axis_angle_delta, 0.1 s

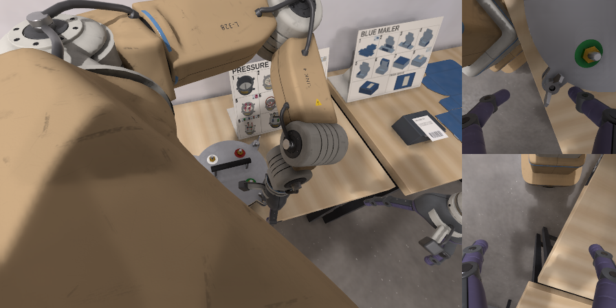R 399 -94 278, 0 0 -100, 0 100 0, 126, tips 0 -74 146, 0 74 147. L 232 128 181, 0 0 -100, 59 81 0, 75, tips 0 46 146, 0 -46 147. Base. Head 55 60. Camera 55 55 740, 28 41 -87, 82 -57 0

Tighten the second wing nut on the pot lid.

right position: 0.0 0.0 0.0; rotation: -0.31 -0.95 -0.01 0.1
left position: 0.1 -1.1 -0.1; rotation: 0.19 0.96 0.22 0.1; gripper: 7.5; thumb: 0.0 -0.1 0.0; index: 0.0 0.0 0.0
base: 0.0 0.0 0.0
